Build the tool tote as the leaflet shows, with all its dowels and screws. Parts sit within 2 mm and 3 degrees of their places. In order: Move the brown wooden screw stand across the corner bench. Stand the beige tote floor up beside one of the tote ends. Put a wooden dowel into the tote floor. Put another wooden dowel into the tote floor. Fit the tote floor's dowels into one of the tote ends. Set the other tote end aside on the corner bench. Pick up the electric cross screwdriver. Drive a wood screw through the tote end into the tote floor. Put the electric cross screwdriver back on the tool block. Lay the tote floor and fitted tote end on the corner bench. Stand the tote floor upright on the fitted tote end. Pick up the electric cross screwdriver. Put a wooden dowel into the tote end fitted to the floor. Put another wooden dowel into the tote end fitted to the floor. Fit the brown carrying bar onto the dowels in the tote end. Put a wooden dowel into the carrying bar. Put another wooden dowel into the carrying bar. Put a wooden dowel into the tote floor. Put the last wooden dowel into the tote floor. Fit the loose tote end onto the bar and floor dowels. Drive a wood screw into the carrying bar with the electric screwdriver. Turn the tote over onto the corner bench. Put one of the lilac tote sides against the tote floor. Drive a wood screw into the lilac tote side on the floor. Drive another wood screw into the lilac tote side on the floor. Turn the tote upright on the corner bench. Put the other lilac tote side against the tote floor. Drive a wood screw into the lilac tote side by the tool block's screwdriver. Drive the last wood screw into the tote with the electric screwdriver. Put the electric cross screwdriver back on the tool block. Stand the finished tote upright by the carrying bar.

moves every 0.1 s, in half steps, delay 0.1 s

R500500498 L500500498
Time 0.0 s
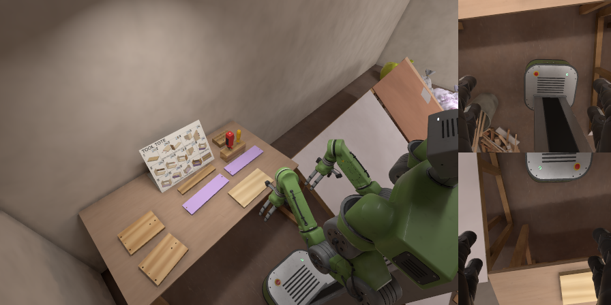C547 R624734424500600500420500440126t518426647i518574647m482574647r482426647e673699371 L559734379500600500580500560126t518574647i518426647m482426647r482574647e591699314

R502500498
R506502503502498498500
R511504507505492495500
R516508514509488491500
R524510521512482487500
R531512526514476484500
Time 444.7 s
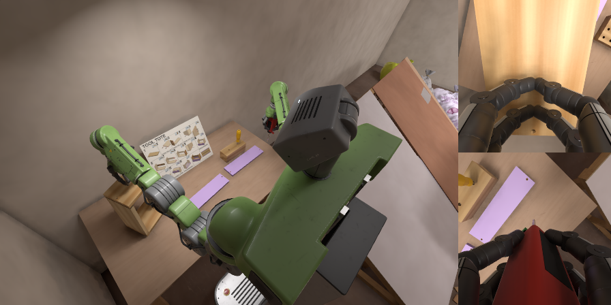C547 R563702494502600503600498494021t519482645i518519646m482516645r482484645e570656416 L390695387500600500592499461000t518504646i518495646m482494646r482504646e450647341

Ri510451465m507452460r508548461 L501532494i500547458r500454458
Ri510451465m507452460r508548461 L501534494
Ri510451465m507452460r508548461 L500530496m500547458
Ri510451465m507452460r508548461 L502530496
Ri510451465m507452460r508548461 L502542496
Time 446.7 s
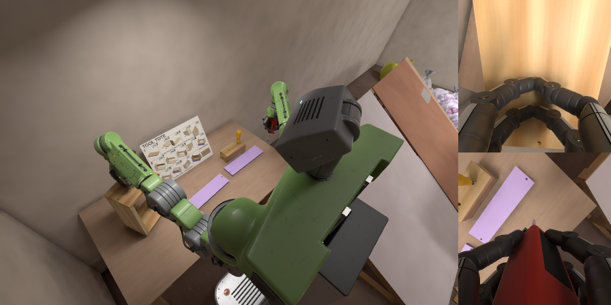C547 R563702494502600504600498494021t519482645i518519646m482516645r482484645e570656416 L389702388497600501592503460000t519504645i518495645m482495645r482503645e450652341

Ri510451465m507452460r508548461 L523496525e504506517
Ri510451465m507452460r508548461e500496502 L534494538498500496500i500547458e507500525
Ri510451465m507452460r508548461e500494502 L541496547e506498533
Ri510451465m507452460r508548461 L543498549498500496500m500547458
Ri510451465m507452460r508548461 L536504538
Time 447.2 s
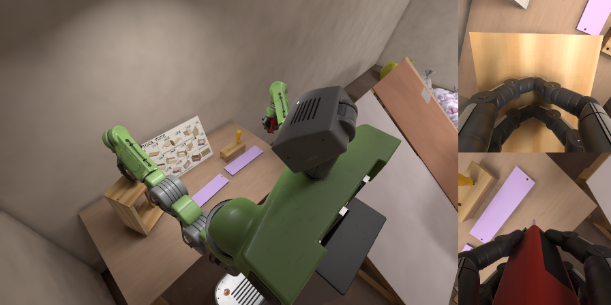C547 R562702494502600504600498494021t519482645i518519646m482516645r482484645e570655416 L395702398499600500592501460000t519503645i518495645m482495646r482503645e452653345

Ri510451465m507452460r508548461 L518512518
Ri510451465m507452460r508548461 L506524501
Ri510451465m507452460r508548461 L502536496
Ri510451465m507452460r508548461 L502548496
Ri510451465m507452460r508548461 L502560496m500546459
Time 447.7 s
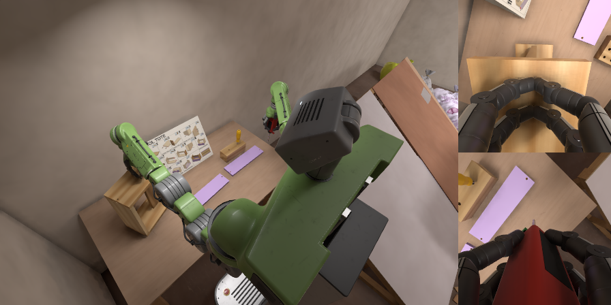C547 R563702493502600504600499494021t519482645i518519646m482516645r482484645e570655416 L399702402498600501592502460000t519504645i518495645m482495645r482503645e454653349

Ri510451465m507452460r508548461 L502572496
Ri510451465m507452460r508548461 L500584496
Ri510451465m507452460r508548461 L501594494i500547459r500455459
R487500505i510451465m507452460r508548461 L487508505500500498500
Ri510451465m507452460r508548461 L487510505498500498500m500547460r500455460
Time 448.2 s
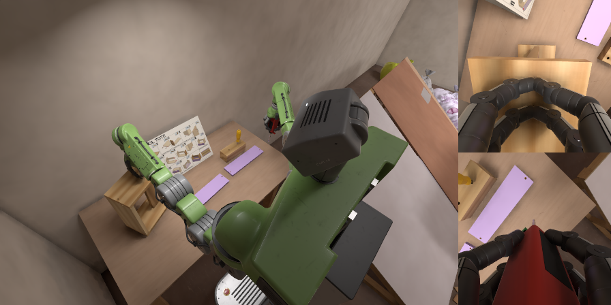C547 R565701492501600504600499494021t519482645i518519646m482516645r482484645e569655416 L399702402496600503592505460000t519503644i518495645m482494645r482503644e453654349

Ri510451465m507452460r508548461 L485510506
Ri510451465m507452460r508548461
Ri510451465m507452460r508548461
Ri510451465m507452460r508548461
Ri510451465m507452460r508548461 Lt500467476i500546459m500546460r500455460
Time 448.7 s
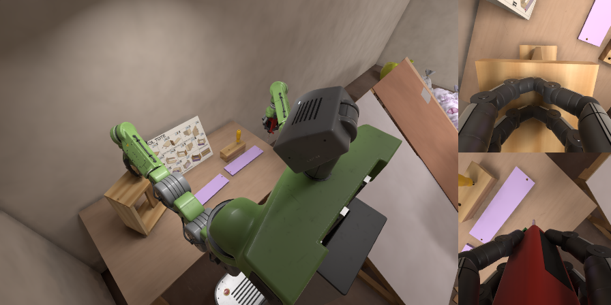C547 R563702494502600504600498494021t519482645i518519646m482516645r482484645e569655416 L397702403497600502592504460000t519503645i518495645m482494645r482503645e454653349

R487500494500498500500i510451465m507452460r508548461 L498508496t500467475i500547458m500547459r500455459
R475502491500494500500i510451465m507452460r508548461 L499504494
R451506486500488500500i510451465m507452460r508548461 L499490494
R426510479500484500500i510451465m507452460r508548461 L499474492
R407516471500480500500i510451465m507452460r508548461 L494458481499504506500
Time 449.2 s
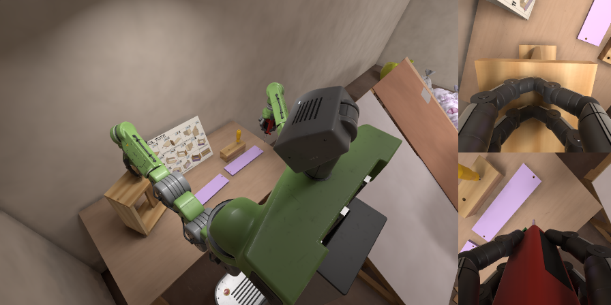C547 R556704492502600503600498500021t519482645i518519646m482516645r482484645e568656415 L397701403497600502592503460000t519503645i518495645m482494645r482503645e454652349

R400518464500476500500i510451465m507452460r508548461 L490454463499510512500
R396518458500474502500i510451465m507452460r508548461 L485460436498518518500
R397516452500476502500i510451465m507452460r508548461 L480470415495524526500
R399516448500476502500i510451465m507452460r508548461e477502491 L473482400494528532500e526572449
R400518444498474502500i510451465m507452460r508548461 L470488394492530533500
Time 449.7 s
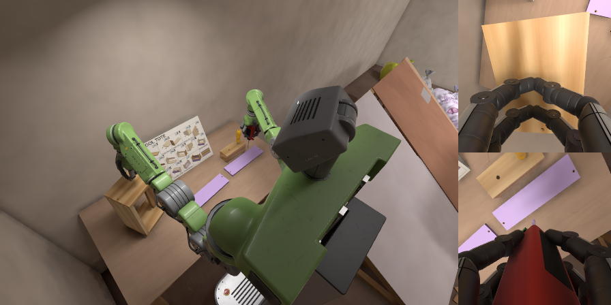C547 R529709483501600503598498521021t519482645i518519646m482516645r482484645e559658410 L393692390481598501584516448000t519503645i518495645m482494645r482503645e458655342

R404520440498474500500i510451465m507452460r508548461 L469490390492530535500
R407520435500476500500i510451465m507452460r508548461 L468488392492532535500
R414520429500476502500i510451465m507452460r508548462 L468488392492532535500
R418518426498474502500i510451465m507452460r508548462 L469488390492530535500
R423518420498474502500i510451465m507452460r508548462 L471488390492530535500
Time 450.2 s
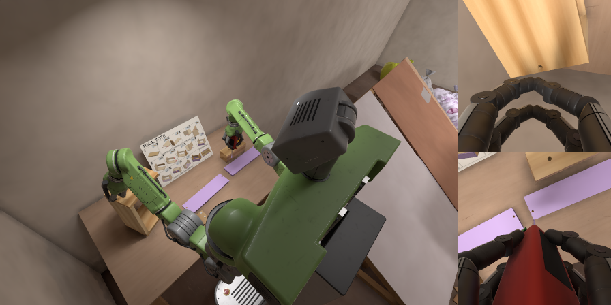C547 R507714469501600503592498540021t519482645i518519646m482516645r482484645e551661403 L384689366455589505560534428000t519503645i518495645m482494645r482503645e466676326

R426518413500474502500i510451465m507452460r508548462 L472488392492530535500
R428520407500474502500i510451465m507452460r508548462 L474490398492530535500
R433520402498472500500i510451465m507452460r508548462 L475490406494526532500
R439522398498472500500i510451465m507452460r508548462 L480492429495520524500
R444522397498472502500i510451465m507452460r508548462 L487492454496514518500
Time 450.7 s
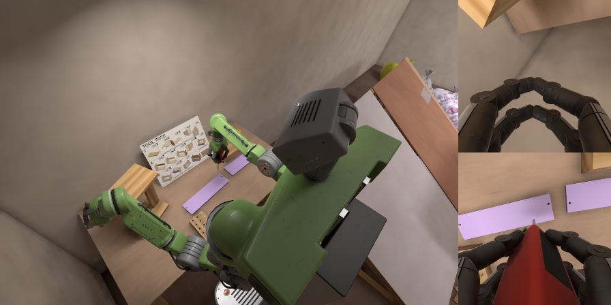C547 R486720443500600502578499563021t519482645i518519646m482516645r482484645e546666394 L375686337432571516525543413000t519503645i518495645m482494645r482503645e473690310

R450522393498472502500i510451465m507452460r508548462 L495494475
R458522390498472502500i510451465m507452460r508548462
R467520387498472500500i510451465m507452460r508548462
R473520386498470500500i510451465m507452460r508548462 L504498500
R479518385498470500500i510451465m507452460r508548462
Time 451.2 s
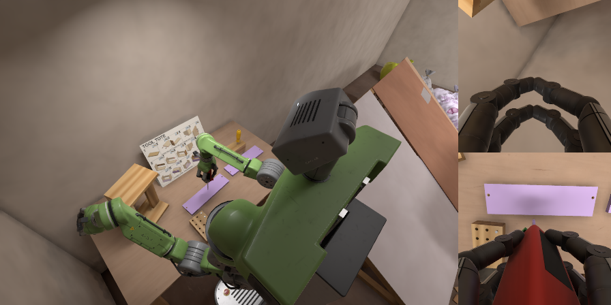C547 R475726418500600502561499579021t519482645i518519646m482516645r482484645e545671384 L374685333429568518518543412000t519503645i518495645m482494645r482503645e475693307

R487518386498472502500i510451465m507452460r508548462
R495516389498472500500i510451465m507452460r508548462
R501516389498472500500i510451465m507452460r508548462
R507514390498472500500i510451465m507452460r508548462
R513516393496472500500i510451465m507452460r508548462
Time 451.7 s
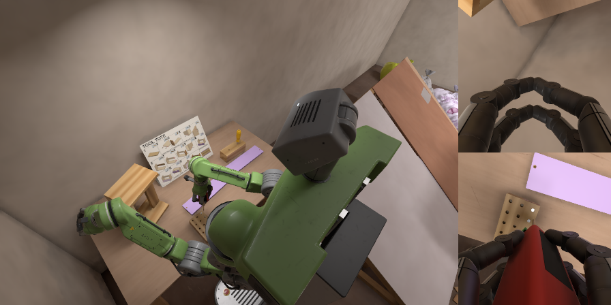C547 R471732386500600501537499593021t519482645i518519646m482516645r482484645e547676374 L374685333429568518519543412000t519503645i518495645m482494645r482503645e475693307

R518514399496472500500i510451465m507452460r508548462
R523512408498474500500i510450465m507452460r508548462
R521508428498480500500i510451465m507452460r508548462
R516506452498488500500i510450465m507452460r508548462
R509502477498494500500i510451465m507452460r508548462
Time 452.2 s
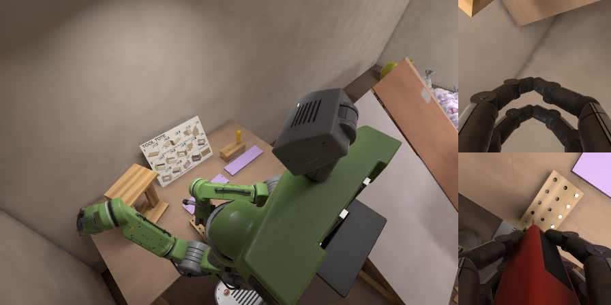C547 R475735364500600500517500599021t519482645i518519646m482516645r482484645e552679368 L374685333429568518519543412000t519503645i518495645m482494645r482503645e475693307

R505500493i510450465m507452460r508548462
Ri510450465m507452460r508548462
Ri510450465m507452460r508548462
Ri510450465m507452460r508548462
Ri510450465m507452460r508548462
Ri510450465m507452460r508548462
R506498501i510450465m507452460r508548462 L506496503
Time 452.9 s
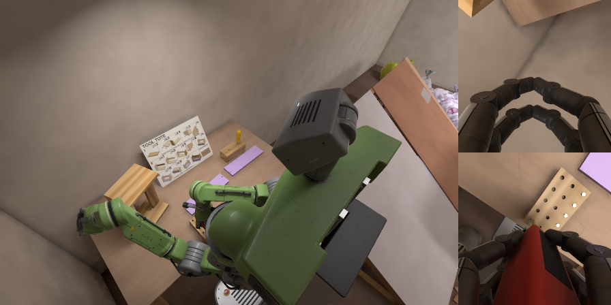C547 R476736361500600500514500599021t519482645i518519646m482516645r482484645e552679367 L374685333429568518519543412000t519503645i518495645m482494645r482503645e475693307

R506498503i510450465m507452460r508548462
Ri510450465m507452460r508548462
Ri510450465m507452460r508548462
Ri510450465m507452460r508548462
R504498498i510450465m507452460r508548462 Le506492499
R505502493502500498500i510450465m507452460r508548462
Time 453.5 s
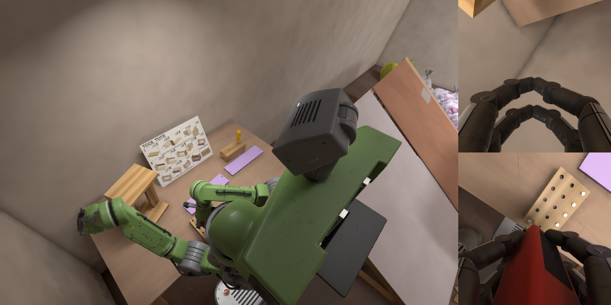C547 R476736361500600499514501599021t519482645i518519646m482516645r482484645e553679368 L374685333429568518519543412000t519503645i518495645m482494645r482503645e475693307

R506506487i510450465m507452460r508548462
R506510485502500498500i510450465m507452460r508548462
R503506488500500498500i510450465m507452460r508548462
R503502492500500498500i510450465m507452460r508548462
Ri510450465m507452460r508548462 L504498500
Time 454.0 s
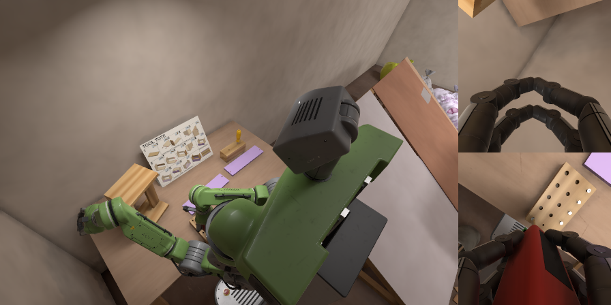C547 R477738358502600501514499599021t519482645i518519646m482516645r482484645e552679367 L374685333429568518519543412000t519503645i518495645m482494645r482503645e476692307

Ri510450465m507452460r508548462
Ri510450465m507452460r508548462
R504498500i510450465m507452460r508548462 Le508490499
R504502500i510450465m507452460r508548462
R504506500500500502500i510450465m507452460r508548462
R504510498i510450465m507452460r508548462
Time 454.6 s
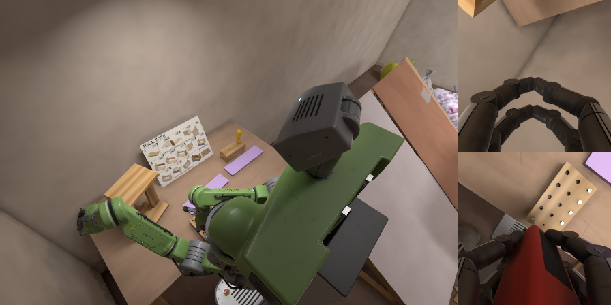C547 R477739358503600501514499599021t519482645i518519646m482516645r482484645e552678367 L374685333429568518519543412000t519503645i518495645m482494645r482503645e477690307

R502506500i510450465m507452460r508548462
R502504500i510450465m507452460r508548462
Ri510450465m507452460r508548462
Ri510450465m507452460r508548462
Ri510450465m507452460r508548462
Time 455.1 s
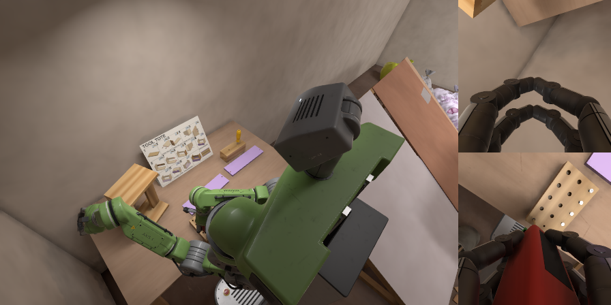C547 R477740358502600501514499599021t519482645i518519646m482516645r482484645e552679367 L374685333429568518519543412000t519503645i518495645m482494645r482503645e477691307

Ri510450465m507452460r508548462e500490500 Le508490499
R504490498i510450465m507452460r508548462
R504480498i510450465m507452461r508548462e500492500
R502466498i510450465m507452461r508548462e498502500 Le498502500
R502456500i510450465m507452461r508548462e496502500 Le498498500
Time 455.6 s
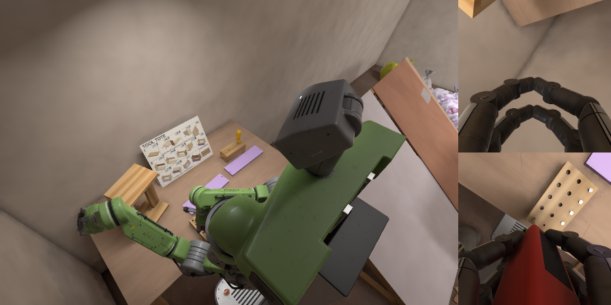C547 R477739358502600501514499599021t519482645i518519646m482516645r482484645e552678367 L374685333429568518519543412000t519503645i518495645m482494645r482503645e478689306

R502452500i510450465m507452461r508548462e494498499 Le500496500
R502450500i510450465m507452461r508548462e492494499 Le500496500
R502450500i510450465m507452461r508548462
R502454500i510450465m507452461r508548462
R502470500i510450465m507452461r508548462
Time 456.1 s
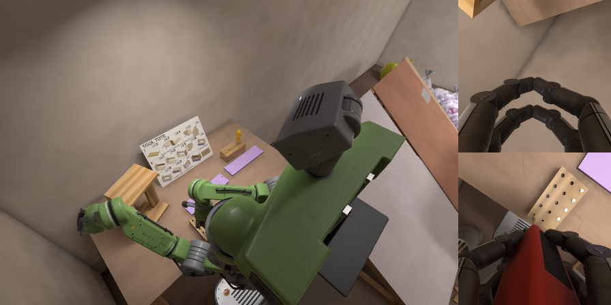C547 R477727358502600501514499599021t519482645i518519646m482516645r482484645e552677367 L374685333429568518519543412000t519503645i518495645m482494645r482503645e478689306

Ri510450465m507452461r508548462
Ri510450465m507452461r508548462
Ri510450465m507452461r508548462
R504496500i510450465m507452461r508548462
R507490507500502502500i510450465m507452461r508548462 Lt500478485i500536473m500536473r500466474
R510484517500504504500i510450465m507452461r508548462 Lt500510500i500501496m500501496r500501497
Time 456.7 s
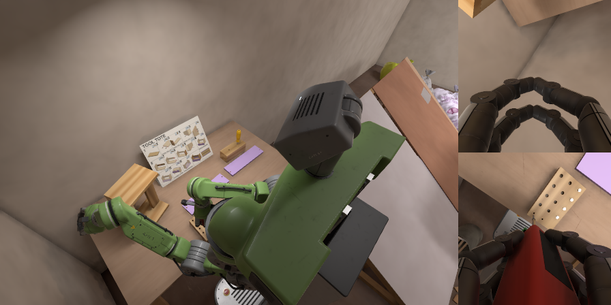C547 R477724358502600501514499599021t519482645i518519646m482516645r482484645e551675366 L374685333429568518519543412000t519503645i518495645m482494645r482503645e478689306

R520472535499510508500i510450465m507452461r508548462 L505488509t500539503i500462502m500463502r500540503
R530462554499516512500i510450465m507452461r508548462 L506478519498500500500t500544502i500454502m500455502r500547502
R538458569498522516500i510450465m507452461r508548462 L511460540496498500500t500536501m500459502r500542502
R541460579500526520500i510450465m507452461r508548462 L517446558496496498500m500479499
R544464590501528522500i510450465m507452461r508548462 L531444576494492497500
